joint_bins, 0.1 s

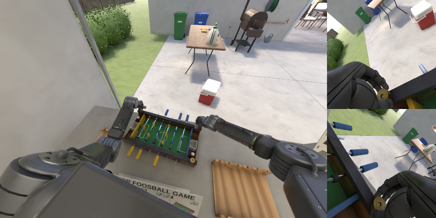R joints 66 19 -102 67 43 -35 54, 604 -44 100, -1 0 -100, 93 38 0, 18, tips 13 23 104, 21 52 105, 5 54 105, -8 36 47, -18 36 43. L joints 22 20 5 70 12 -58 6, 590 400 101, -1 1 -100, -96 -28 1, 17, tips 14 -24 104, 20 -52 105, 5 -56 106, -8 -35 48, -18 -34 43. Torso joints 860. Base. Camera 128 29 748, 62 24 -75, 36 -93 0

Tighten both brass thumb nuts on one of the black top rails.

128 128 128 128 128 128 128 9 128 128 128 128 128 128 128 128 128 128 128 128 128 128 128 128 124 130 130 114 125 143 58 128 129 128 128 127 128 128 128 128 128 128 128 128 128 128 128 128 128 128
